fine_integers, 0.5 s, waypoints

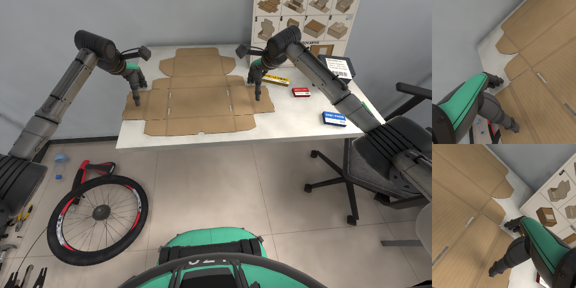R 649 -201 22, -14 0 -99, 99 1 -14, 96, tips 15 -12 123, 21 106 124, 4 107 125, -13 107 122, -28 104 102. L 653 222 23, -14 0 -99, -99 0 14, 96, tips 15 12 123, 21 -106 124, 4 -106 125, -13 -107 122, -28 -104 102. Base. Head -5 48. Camera 154 -7 446, 52 -6 -85, -9 -100 2
64917,-20147,2225,-21427,-21552,1554,9600,1498,-1199,12308,2110,10568,12423,403,10683,12475,-1253,10671,12162,-2814,10437,10222,65288,22194,2251,21470,-21471,-1514,9600,1508,1200,12309,2109,-10567,12423,387,-10598,12503,-1252,-10689,12155,-2813,-10442,10219,0,0,0,-870,8360

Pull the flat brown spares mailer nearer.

59361,-20180,2133,-21345,-21462,1702,9600,1493,-1193,12310,2113,10562,12425,394,10616,12531,-1256,10666,12164,-2816,10434,10224,59543,22097,2211,21400,-21408,-1635,9600,1505,1197,12309,2110,-10564,12424,389,-10618,12581,-1255,-10692,12153,-2814,-10439,10221,-7,-12,0,-875,8361
